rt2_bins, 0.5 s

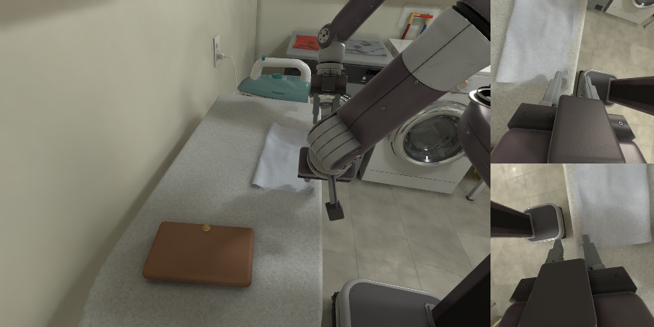R 434 -226 931, -8 50 -86, 100 1 -8, 40. L 446 23 929, -5 -61 -79, -100 -1 8, 40. Camera 522 494 1314, 15 -77 -62, -98 -21 3

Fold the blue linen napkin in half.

0 134 135 129 126 128 124 161 129 125 129 128 126 133 161
